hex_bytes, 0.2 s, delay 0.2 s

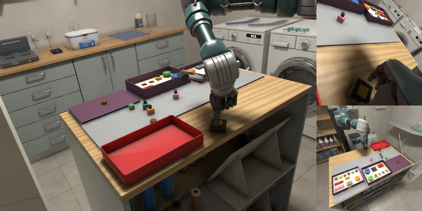R 151 399 674, 0 100 1, 31 0 95, 31, tips 15 15 125, 15 78 126, 6 43 74, -10 40 66, -21 40 60. Base. Camera 449, -5 45 89, 99 10 0

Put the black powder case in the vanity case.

7F680C8278008008009418017D980080082C800800800800800800800800800800800800800
